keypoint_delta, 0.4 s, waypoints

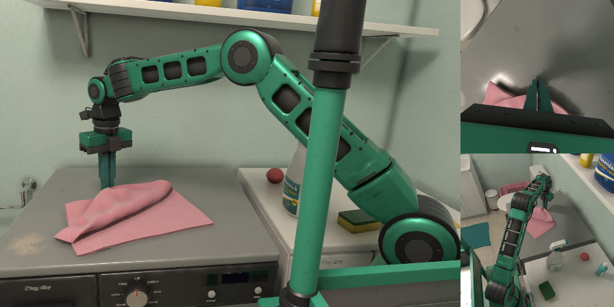R -317 387 888, -3 100 2, 64 0 77, 4. Camera 1266, 2 28 96, 100 -7 0

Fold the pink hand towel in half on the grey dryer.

R526462471479497524474497517
